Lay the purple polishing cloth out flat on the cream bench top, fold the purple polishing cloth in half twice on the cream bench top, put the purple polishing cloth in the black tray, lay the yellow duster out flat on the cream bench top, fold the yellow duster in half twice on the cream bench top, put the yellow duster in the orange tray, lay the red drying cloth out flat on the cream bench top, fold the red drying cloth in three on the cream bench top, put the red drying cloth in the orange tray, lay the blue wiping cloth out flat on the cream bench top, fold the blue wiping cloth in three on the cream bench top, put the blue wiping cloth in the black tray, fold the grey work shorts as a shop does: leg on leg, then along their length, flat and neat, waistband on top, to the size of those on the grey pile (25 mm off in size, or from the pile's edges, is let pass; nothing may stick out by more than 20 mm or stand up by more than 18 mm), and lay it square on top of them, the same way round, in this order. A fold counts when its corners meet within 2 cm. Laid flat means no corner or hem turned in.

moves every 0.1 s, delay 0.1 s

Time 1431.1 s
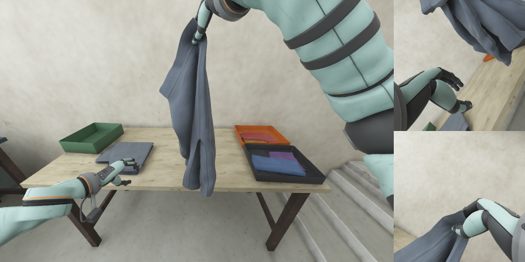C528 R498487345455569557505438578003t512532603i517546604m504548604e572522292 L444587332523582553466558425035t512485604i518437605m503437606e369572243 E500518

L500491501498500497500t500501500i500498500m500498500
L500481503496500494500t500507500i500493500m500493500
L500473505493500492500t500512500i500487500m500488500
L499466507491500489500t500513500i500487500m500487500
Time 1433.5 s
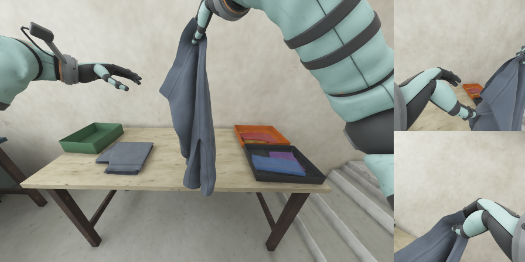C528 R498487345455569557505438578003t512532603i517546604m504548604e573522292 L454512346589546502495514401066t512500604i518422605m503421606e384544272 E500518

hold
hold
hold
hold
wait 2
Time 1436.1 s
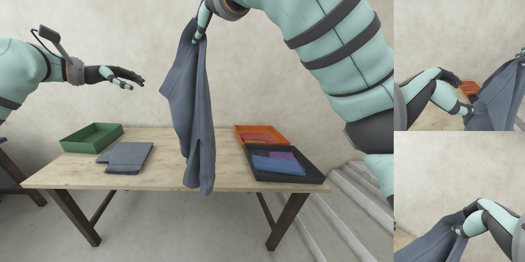C528 R498487345455569557505438578003t512532603i517546604m504548604e573522292 L456513347591541492489507401053t512493605i518428605m503426605e386545275 E500518

L513504505490509494500t500497500m500505500
L513505504490508494500m500504500
L513504504490508494500t501490498i500507499
L513504504490508494500t500499500i500501500m500502500
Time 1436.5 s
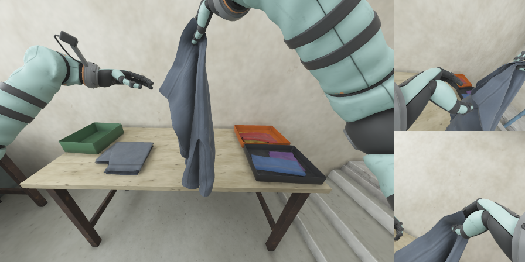C528 R498487345455569557505438578003t512532603i517546604m504548604e572522292 L462515349592529475476493403043t513488605i518433605m503432605e393546282 E500518

L514504503491508495500i500499500
L513503500494505496500e514506511
L512503496
L511503493t500501500
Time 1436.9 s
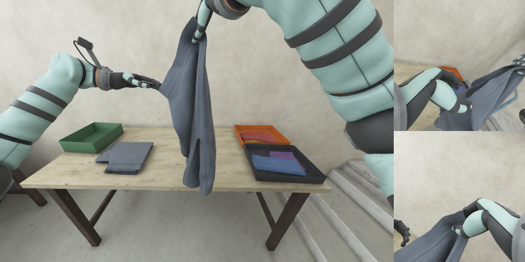C528 R498487344455569557505438578003t512532603i517546604m504548604e572521292 L467515350591519463466484407041t513487605i518434605m503433605e400547287 E500518

L511501493500500500500
L511502493
L511503494
L509503496
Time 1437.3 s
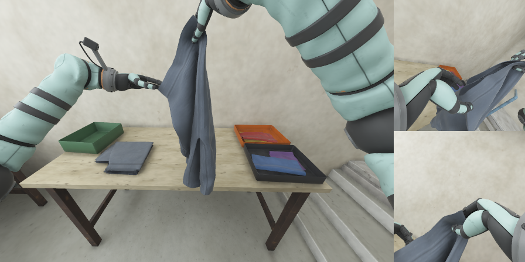C528 R498487344455569557505438578003t512532603i517546604m504548604e572522292 L472516348591519463466484407042t513488605i518434605m503433605e400549287 E500518

L507501497
L504501497
hold
hold
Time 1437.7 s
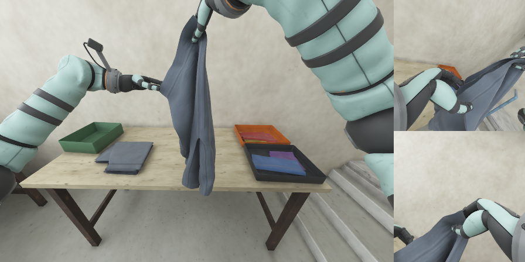C528 R498487344455569557505438578003t512532603i517546604m504548604e572522292 L475517347591519463466484407042t513488605i518434605m503433605e400549287 E500518

hold
L501500499
hold
hold
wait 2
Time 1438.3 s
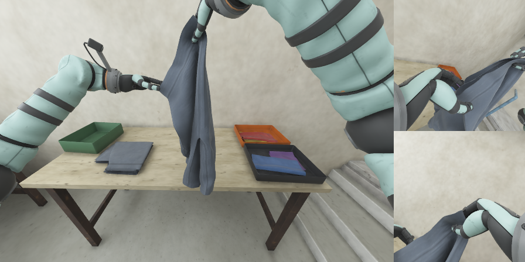C528 R498487344455569557505438578003t512532603i517546604m504548604e572522292 L475517347591519463466484407042t513488605i518434605m503433605e400549287 E500518

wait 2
L501500498
L504500498
L507499497
L508498497500501500500
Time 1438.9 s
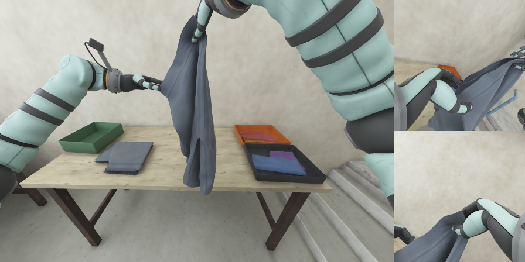C528 R498487344455569557505438578003t512532603i517546604m504548604e572522292 L476516347591519463466484408042t513488605i518434605m503433605e400549287 E500518

L507499497
hold
L501500498
hold
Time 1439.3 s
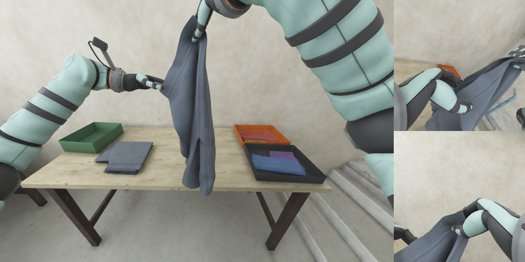C528 R498487344455569557505438578003t512532603i517546604m504548604e572522292 L478516347591519462465483408042t513488605i518434605m503433605e401549288 E500518

hold
hold
hold
L501500498
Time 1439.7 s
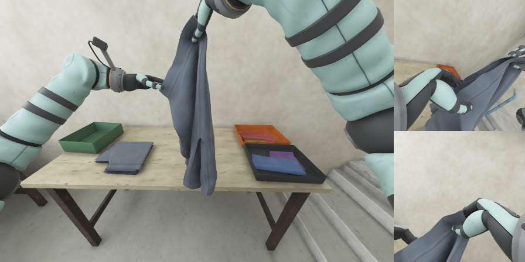C528 R498487344455569557505438578003t512532603i517546604m504548604e572522292 L478516346591519462465483408042t513488605i518434605m503433605e401549288 E500518

hold
L501500498
hold
hold
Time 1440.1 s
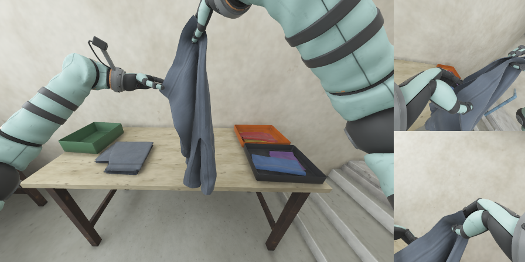C528 R498487344455569557505438578003t512532603i517546604m504548604e572522292 L478516346591519462465483408042t513488605i518434605m503433605e401549288 E500518

Lt500497500i500503500m500503500
Lt500495500i500505500m500505500
Lt500495500i500505500m500505500
Lt500495500i500505500m500505500
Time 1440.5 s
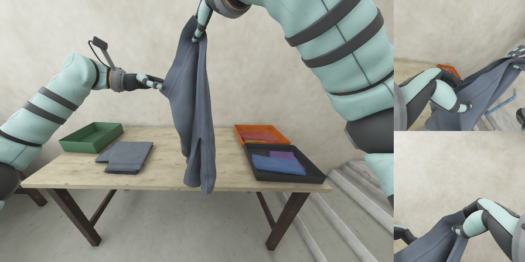C528 R498487344455569557505438578003t512532603i517546604m504548604e572522292 L478516346591519462465483408035t513485605i518437605m503437605e401549288 E500518

Lt500495500i500505500m500505500
Lt500496500i500505500m500505500
Lt500495500i500505500m500505500
Lt500495500i500505500m500505500
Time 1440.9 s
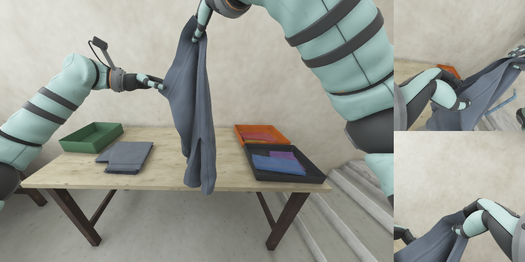C528 R498487344455569557505438578003t512532603i517546604m504548604e572522292 L478516346591519462465483408024t513480605i518443605m503443605e401549288 E500518

Lt500495500i500505500m500505500
Lt500495500i500505500m500505500
Lt500495500i500505500m500505500
Lt500495500i500505500m500505500
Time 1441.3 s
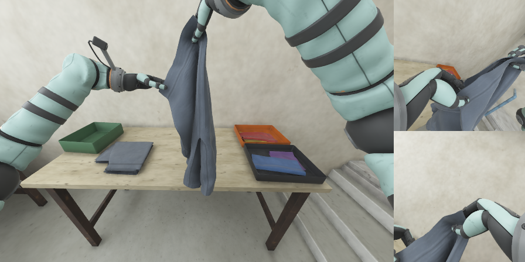C528 R498487344455569557505438578003t512532603i517546604m504548604e572522292 L478516346591519462465483408012t513474605i518449605m503449605e401549288 E500518

Lt500495500i500505500m500505500
Lt500494500i500506500m500505500
Lt500494500i500506500m500505500
Lt500494500i500506499m500506500
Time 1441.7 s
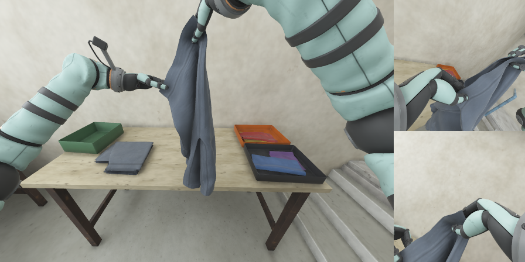C528 R498487344455569557505438578003t512532603i517546604m504548604e572522292 L478516346591519462465483408001t513469605i518455606m503455606e401549288 E500518

Lt500492499i500507498m500506500
Lt500491498i499506498m500503499
Lt501483495i498511496m501505497
Lt502476491i498515493m501508495
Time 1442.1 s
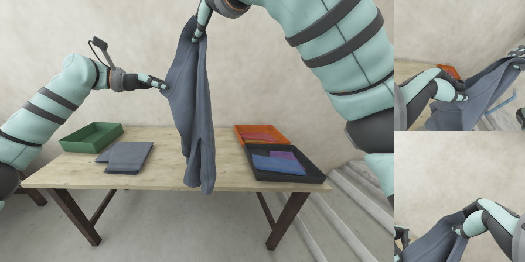C528 R498487344455569557505438578003t512532603i517546604m504548604e572522292 L478516346591519462465483408000t513469606i518457606m503457607e401549288 E500518

Lt503474489i498517492m501509495
hold
Lt503475490
hold
hold
